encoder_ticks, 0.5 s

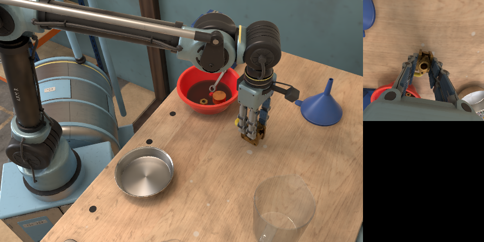R joints -71 14 101 -1 89 -145, 478 617 957, 0 0 -100, 59 -81 0, 36. Camera 1053 351 1701, -65 9 -76, 22 97 -7
1245,2206,3203,2040,3066,393,36

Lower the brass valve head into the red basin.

1195,2139,3100,2040,3067,748,0
